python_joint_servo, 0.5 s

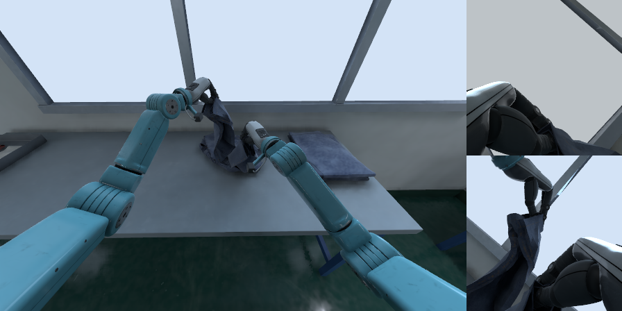R joints 45 15 -35 102 5 -44 30, 646 -42 231, 64 31 -70, 67 22 71, 0, tips 14 40 126, 22 50 126, 6 51 127. L joints 67 9 -25 70 41 -35 -6, 756 71 340, 66 -40 -64, -58 28 -77, 0, tips 17 -40 125, 22 -53 126, 6 -47 126. Torso joints 291. Base. Head 0 40. Camera 160 0 556, 77 0 -64, 0 -100 0
right.servo_j([0.781, 0.255, -0.610, 1.772, 0.096, -0.771, 0.529])
right.gripper.move(0.000)
right.move_thumb(0.014, 0.040, 0.126)
right.move_index(0.022, 0.050, 0.126)
right.move_middle(0.006, 0.051, 0.127)
left.servo_j([1.170, 0.160, -0.434, 1.226, 0.708, -0.617, -0.098])
left.gripper.move(0.000)
left.move_thumb(0.017, -0.040, 0.125)
left.move_index(0.022, -0.053, 0.126)
left.move_middle(0.006, -0.047, 0.126)
torso.move(0.291)
base.move(0.000, 0.000, 0.000)
head.move(0.000, 0.699)

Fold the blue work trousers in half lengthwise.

right.servo_j([0.754, 0.392, -0.784, 1.892, -0.133, -0.765, 0.853])
right.move_thumb(0.018, 0.077, 0.110)
right.move_index(0.018, 0.028, 0.115)
right.move_middle(0.005, 0.038, 0.119)
left.servo_j([1.169, 0.187, -0.454, 1.304, 0.668, -0.679, -0.012])
left.move_thumb(0.019, -0.071, 0.110)
left.move_index(0.018, -0.030, 0.115)
left.move_middle(0.005, -0.037, 0.119)
torso.move(0.290)
